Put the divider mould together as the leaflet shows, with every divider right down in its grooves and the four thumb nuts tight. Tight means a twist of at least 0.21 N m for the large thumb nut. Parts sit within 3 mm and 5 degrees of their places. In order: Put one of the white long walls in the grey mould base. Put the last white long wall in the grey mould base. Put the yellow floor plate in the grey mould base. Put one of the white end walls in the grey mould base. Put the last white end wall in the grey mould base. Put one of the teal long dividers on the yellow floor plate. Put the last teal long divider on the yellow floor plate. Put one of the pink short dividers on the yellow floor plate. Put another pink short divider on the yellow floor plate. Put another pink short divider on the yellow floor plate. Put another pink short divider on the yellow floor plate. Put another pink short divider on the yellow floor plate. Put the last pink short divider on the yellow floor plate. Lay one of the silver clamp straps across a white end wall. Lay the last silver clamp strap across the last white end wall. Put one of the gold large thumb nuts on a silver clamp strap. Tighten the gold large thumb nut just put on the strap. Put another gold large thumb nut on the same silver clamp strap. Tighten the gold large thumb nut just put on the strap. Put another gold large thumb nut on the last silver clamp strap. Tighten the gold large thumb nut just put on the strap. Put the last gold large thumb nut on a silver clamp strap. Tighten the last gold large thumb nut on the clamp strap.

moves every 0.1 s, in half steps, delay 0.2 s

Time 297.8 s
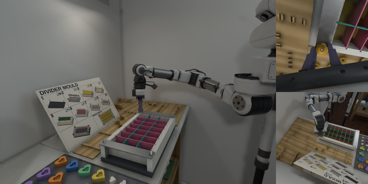C514 R502578459501600500496500400029e587536481

R500500500500592500500
R500502500500604500500
R500502500500608500500
R500500500500608500500
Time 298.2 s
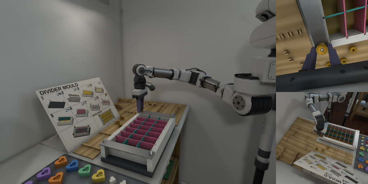C514 R502578459500600499440500420029e588534481

R500500500500608500500
R500500498500608500500
R500500498500608500500
R500500498500608500500
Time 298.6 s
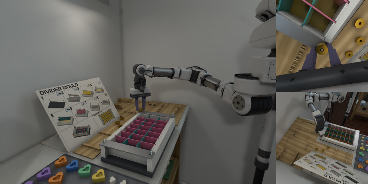C514 R502578459500600499401500484029e589531481

R500500498500608500500
R498502499500608500500
R498502499500608500500e501488498
R498502500500608500500
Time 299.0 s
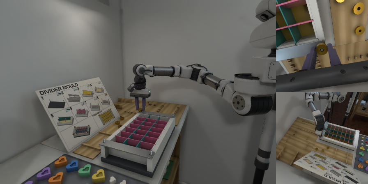C514 R502578459500600500418500557029e589527480

R498502500500608500500
R500502502500610500500
R500502502500610500500
R500500500500608500504
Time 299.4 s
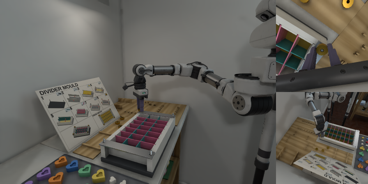C514 R501578459500600500481500598028e589524479

R500500500500608500500
R500500500500608500500
R502500500500608500500
R502500500500608500500e502494500
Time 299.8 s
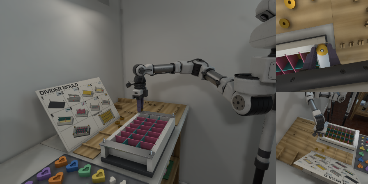C514 R501578460500600500563500578027e590519478

R502500500500608500500e501508504
R502500500500608500500
R501500498500608500500e500500500
R500498498500608500500e500506502
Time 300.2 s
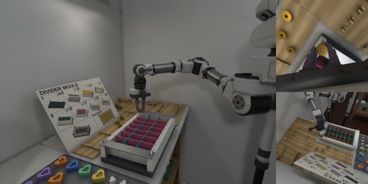C514 R502578460500600501598500521027e590517478

R500498498498608500500
R500498498498608500500
R500498500500604500500
R500498500500584500500
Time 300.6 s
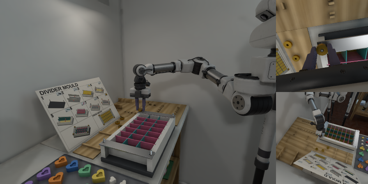C514 R502578460500600500585500447027e591516477

R500498498500562500515
R500498498500534500511
hold
R500498500500502500500
